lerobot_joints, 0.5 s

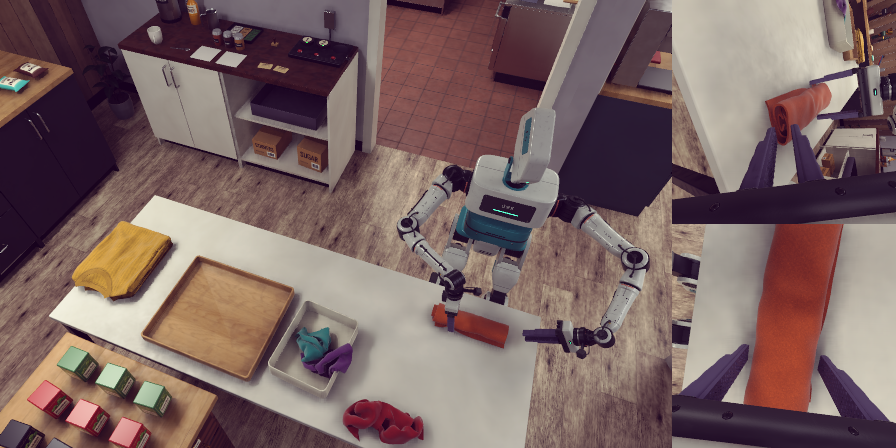R joints 77 24 -75 79 82 -89 -38, 530 -79 24, 0 17 -99, 100 3 0, 103. L joints 102 48 -130 70 -6 64 158, 537 198 75, 1 -84 -54, -9 -54 84, 22. Torso joints 287. Base. Camera 1550 -184 1721, -59 -24 -77, -36 93 -1
{"right_j1.pos": 76.8, "right_j2.pos": 24.0, "right_j3.pos": -75.5, "right_j4.pos": 79.2, "right_j5.pos": 82.4, "right_j6.pos": -88.8, "right_j7.pos": -38.4, "right_grip.pos": 80, "left_j1.pos": 101.6, "left_j2.pos": 48.5, "left_j3.pos": -130.4, "left_j4.pos": 70.1, "left_j5.pos": -5.7, "left_j6.pos": 64.1, "left_j7.pos": 158.3, "left_grip.pos": 17, "t1.pos": 287.4, "forward.pos": 0.0, "left.pos": 0.0, "turn_left.pos": 0.0}

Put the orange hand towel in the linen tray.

{"right_j1.pos": 81.0, "right_j2.pos": 24.3, "right_j3.pos": -72.6, "right_j4.pos": 80.0, "right_j5.pos": 85.2, "right_j6.pos": -93.9, "right_j7.pos": -36.7, "right_grip.pos": 83, "left_j1.pos": 101.3, "left_j2.pos": 55.1, "left_j3.pos": -127.4, "left_j4.pos": 80.3, "left_j5.pos": -6.4, "left_j6.pos": 53.1, "left_j7.pos": 149.8, "left_grip.pos": 22, "t1.pos": 287.4, "forward.pos": 0.0, "left.pos": 0.0, "turn_left.pos": 0.0}
